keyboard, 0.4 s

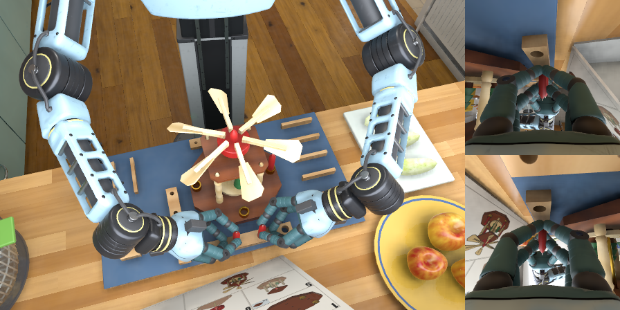R -12 685 215, 74 65 15, -20 0 98, 0, tips 19 -4 131, 19 7 131, -19 12 131, -19 -13 131. L 71 686 234, -75 66 -9, 12 0 -99, 0, tips 19 5 130, 19 -6 130, -19 -12 131, -19 13 131. Base. Camera 738, 0 86 51, 100 0 0

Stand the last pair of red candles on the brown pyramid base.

R> d1 r8 L> r7 w1
